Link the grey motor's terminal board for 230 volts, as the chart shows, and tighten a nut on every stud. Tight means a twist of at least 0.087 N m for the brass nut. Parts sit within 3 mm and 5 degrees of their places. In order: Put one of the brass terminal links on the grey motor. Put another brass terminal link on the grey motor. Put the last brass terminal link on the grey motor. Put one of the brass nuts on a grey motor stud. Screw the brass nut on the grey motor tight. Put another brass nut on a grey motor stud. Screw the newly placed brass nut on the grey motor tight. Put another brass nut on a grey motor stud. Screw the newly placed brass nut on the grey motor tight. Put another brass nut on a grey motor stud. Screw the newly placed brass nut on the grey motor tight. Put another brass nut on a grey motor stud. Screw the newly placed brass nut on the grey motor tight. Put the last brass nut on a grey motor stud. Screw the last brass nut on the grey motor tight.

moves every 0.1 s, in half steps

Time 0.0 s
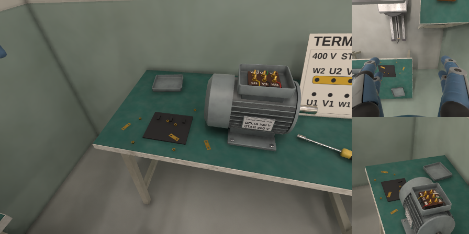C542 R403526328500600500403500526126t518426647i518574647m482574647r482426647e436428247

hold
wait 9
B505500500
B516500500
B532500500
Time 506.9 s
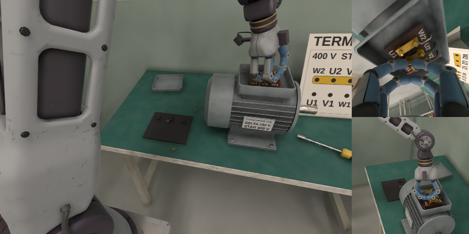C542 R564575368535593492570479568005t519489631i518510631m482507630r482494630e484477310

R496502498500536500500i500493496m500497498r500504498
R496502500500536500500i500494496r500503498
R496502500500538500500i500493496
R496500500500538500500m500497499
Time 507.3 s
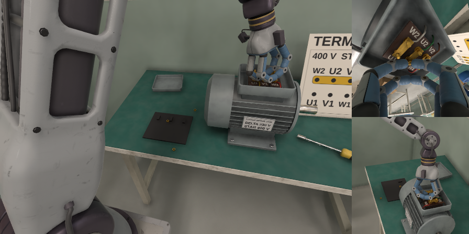C542 R563575368532593483586479546005t519489631i518510631m482506629r482494630e485479313

R496500498500534500500r500503498
R496500498500528500500t500503498m500497498r500504498
R496500498499522502500m500497498r500503498
Rt500502499i500495497m500499499r500502499
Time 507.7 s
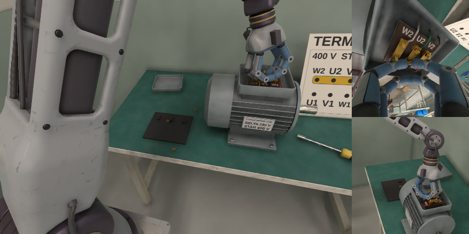C542 R563575367527593476594480529005t519489631i518510631m482506629r482494630e487481316

R498500499500504500500
hold
Ri500494496m500498499
Ri500496497r500501499
Rt500501500i500499500m500499500r500501500
Rt500499500i500501500m500501500r500499500
hold
Rt500498500i500501500m500502500r500499500
Rt500498500i500502500r500498500
Rt500496500i500504500m500505500r500494500
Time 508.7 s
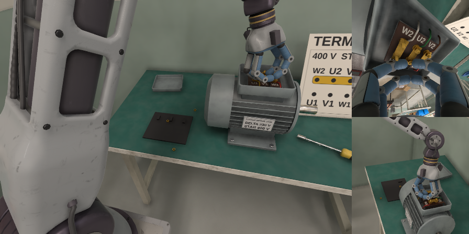C542 R562575367527593476594480528008t519488631i518511631m482509630r482492630e487481316

Rt500498500m500505501r500494501
hold
Rm500503501
R500498500500498500500r500498500
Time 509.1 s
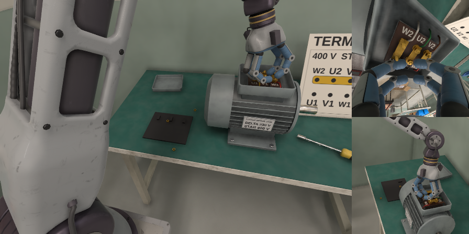C542 R562575367527593476594480528013t519485631i518515631m482513631r482487631e487481316

R502494501500492500500m500501500
R504492502500480500500
R506496501500456500500
R508500502500434500500
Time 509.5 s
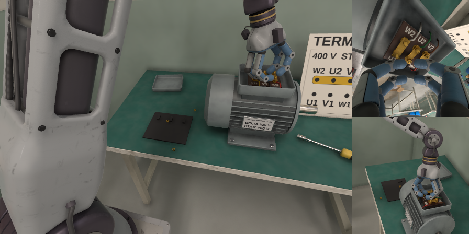C542 R563574368531593481588480544013t519486631i518515631m482514631r482485631e486479314

R509500505501418498500
R510500507501410498500
R508498506501410498500
R508500506500414500500
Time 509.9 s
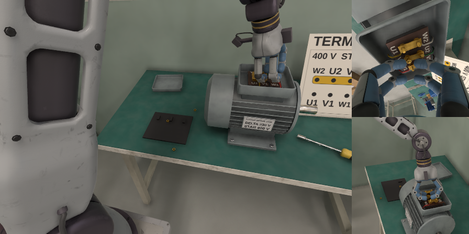C542 R565574370536593504544479587013t519486631i518515631m482514631r482485631e482475306

R504500509500418500500
R504500509500422500500
R502500510500424500500
R500500509500424500500
